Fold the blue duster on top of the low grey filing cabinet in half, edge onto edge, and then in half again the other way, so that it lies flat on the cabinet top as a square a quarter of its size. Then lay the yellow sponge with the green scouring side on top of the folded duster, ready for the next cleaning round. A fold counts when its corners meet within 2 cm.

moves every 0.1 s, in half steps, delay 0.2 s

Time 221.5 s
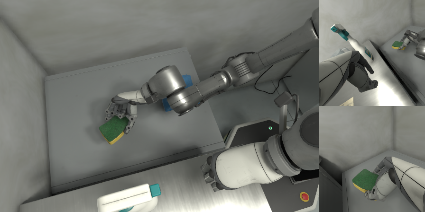C566 R467677311468569435413506549030t513519634i516583636m506547577r489544568e576678366 L532629267500600500596500526012t515469634i516430635m507453580r489457571e574571186

R581504566500520500500t501509499m500500497r500500497
R581504564500520498500t501508499e578522517
R581504564500520498500t501507499i501493499e578518519
R579504564500520500500t500506499i500495499e581516516
R579506564500520500500t500505500m500500501r500500501e583512512
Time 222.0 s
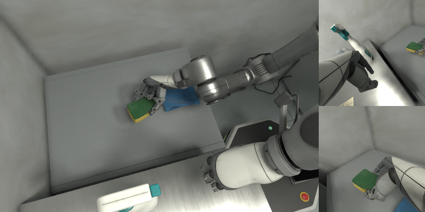C566 R488678329457569442424507565028t514520634i516582636m506548573r489544565e598687371 L532629267500600500596500526012t515469634i516430635m507453580r489457571e574571186

R581510562500518500500i500496500m500500502r500500502e587508512
R579516560500516500500i501495500m500500503e593502515
R574526553500510500500t501507499
R567532546500504498500t501506499r500500501
R550528534
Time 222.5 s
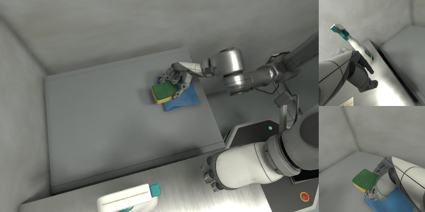C566 R509681346448569450436507576030t513519635i516584636m506548575r489544567e622689376 L532629267500600500596500526012t515469634i516430635m507453580r489457571e574571186

R534520520t501506499i500493499
R517510510t501508499i501491499m500500499r500500499
Rt501509499i501490499m500500497r500500498
R502498500t501509499r500501497
Rt501508499i500492499m500500497
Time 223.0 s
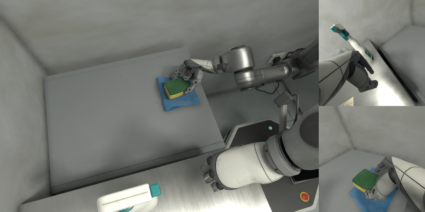C566 R519687353448569450436507577029t514520634i516583636m506548575r489544567e639687379 L532629267500600500596500526012t515469634i516430635m507453580r489457571e574571186

R502500498t501506499i500495499m500500499e500500504
R504508498t500505500m500500501r500499501e503496512
R506516501t500504500i500496500m500499503r500499502e508496515
R506522501500502502500i500496500m500499503r500499503e511496507
R504522500m500500503r500499503
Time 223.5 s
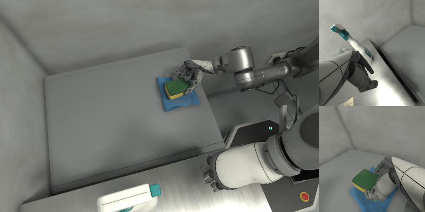C566 R519688353448569450436507577029t513519634i516583636m506548573r489545565e640687380 L532629267500600500596500526012t515469634i516430635m507453580r489457571e574571186

R502520500e507496507
R502518500t501505499i501495499m500500502r500500502e503496512
R502510500
hold
Rt501509499i500491499
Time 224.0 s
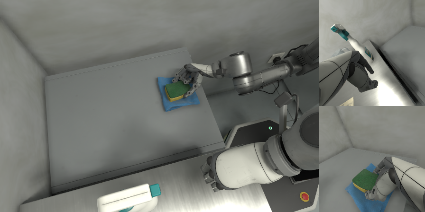C566 R519694353447569451437507577031t513519634i516584636m506547577r489544569e643686383 L532629267500600500596500526012t515469634i516430635m507453580r489457571e574571186

Rt501513499i501487499m500500498r500500498
Rt501514498i501486498m500500497r500500497
Rt501508499i501492499m500500499r500500499
Rt499499500i500500499m500500503r500500502
Rt499494500i500505500m500500505r500499504
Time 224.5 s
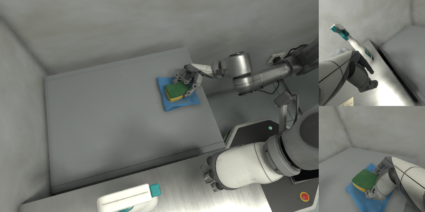C566 R519694353447569451437507577025t514522634i516580635m506547576r489544567e643686383 L532629267500600500596500526012t515469634i516430635m507453580r489457571e574572186

Rt499495500i500504500r500499504
Rt500498500
Rt500498500i500501500m500500502r500500502
Rt500496500i500502500
Ri500502500m500501501
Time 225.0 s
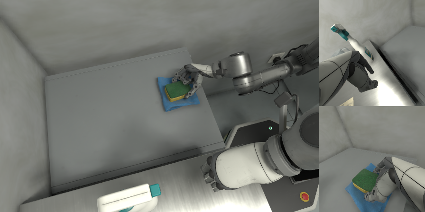C566 R519694353447569451437507577038t513514634i516588636m506547580r489543572e643686383 L532629267500600500596500526012t515469634i516430635m507453580r489457571e574572186

Rt499494500i500505500
Rr500501500
Rt500498500r500501499
Rt500497500i500503500
Ri500503500m501500500
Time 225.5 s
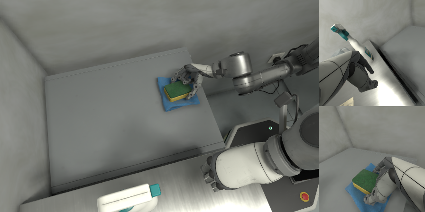C566 R519694353447569451437507577048t511507634i516595636m506547581r489544572e643686383 L532629267500600500596500526012t515469634i516430635m507453580r489457571e574572186

R502496500
R502482500m500500499r500499500
R502464500
R500442504e466500518
R493428511500498498500e448498528
R481428526e435496535
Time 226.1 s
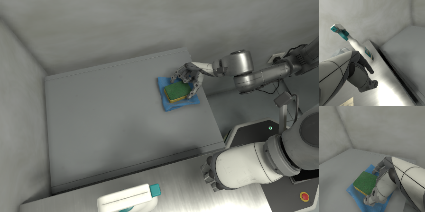C566 R520691353447569451437507577052t511504634i516598636m507547580r489543572e641686383 L532629267500600500596500526012t515469634i516430635m507453580r489457571e574572186

R469432539e431492540
R460438548e428486544
R458442551e430482544 L502498500
R460448550e437480541
R465454542e445480536
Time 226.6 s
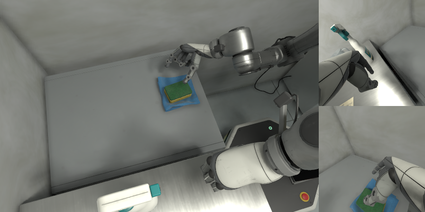C566 R513673361448569450436507577052t511504634i516598636m507547580r489543572e626684393 L532629267500600500596500526012t515469634i516430635m507453580r489457571e574571186

R474462533e458482527
R483474522e472488517
R493486509e485494506
hold
hold
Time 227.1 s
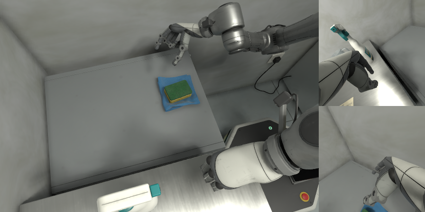C566 R504662372448569450436508577052t511504634i516598636m507547580r489543572e613679402 L532629268500600500596500526012t515469634i516430635m507453580r489457571e574571186

hold
hold
hold
hold
hold
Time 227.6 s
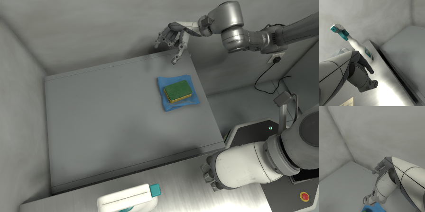C566 R504662372448569450436507577052t511504634i516598636m507547580r489543572e613679402 L532629268500600500596500526012t515469634i516430635m507453580r489457571e574571186

hold
hold
hold
hold
hold
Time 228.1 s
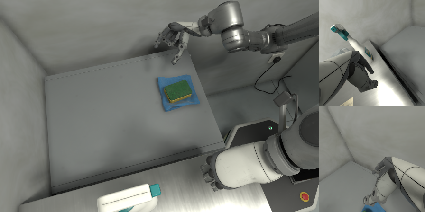C566 R504662372448569450436507577052t511504634i516598636m507547580r489543572e613679402 L532629268500600500596500526012t515469634i516430635m507453580r489457571e574571186

done
